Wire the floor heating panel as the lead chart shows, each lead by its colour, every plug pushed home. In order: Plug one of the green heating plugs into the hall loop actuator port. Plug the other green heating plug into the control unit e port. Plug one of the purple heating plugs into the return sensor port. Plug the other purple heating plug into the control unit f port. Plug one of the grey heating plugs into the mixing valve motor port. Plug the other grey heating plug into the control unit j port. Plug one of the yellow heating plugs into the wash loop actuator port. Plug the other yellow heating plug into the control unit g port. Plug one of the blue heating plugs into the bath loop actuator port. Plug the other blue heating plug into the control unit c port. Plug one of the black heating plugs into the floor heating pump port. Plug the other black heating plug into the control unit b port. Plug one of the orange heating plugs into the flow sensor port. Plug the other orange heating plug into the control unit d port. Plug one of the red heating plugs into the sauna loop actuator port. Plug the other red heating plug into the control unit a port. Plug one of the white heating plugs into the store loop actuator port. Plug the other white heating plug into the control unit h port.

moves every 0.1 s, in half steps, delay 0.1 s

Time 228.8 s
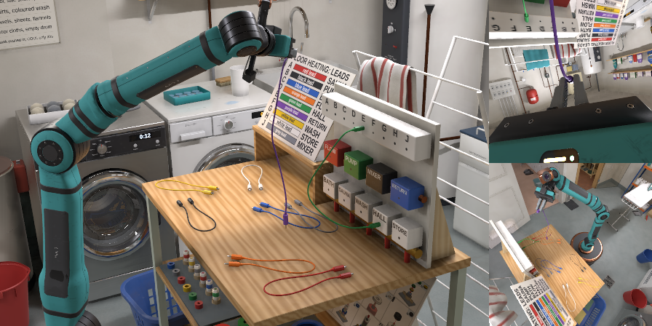C522 R526596669552538577417500556013

R423558554494534502500
R417576559495540504500
R417590553494544505500
R432604530495546506500
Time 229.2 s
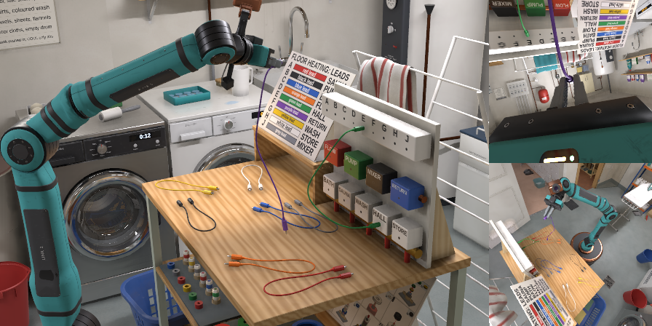C522 R515605678564540566429500570013

R456612500493544508500
R499602458495534506500
R542588425495522506500
R570582399
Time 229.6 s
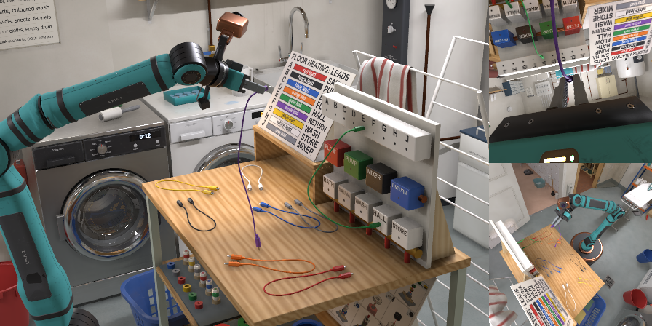C522 R507624680577544546448500586013

R578584393496506505500
R574586394496504505500
R568590400496506505500
R565596406496506505500
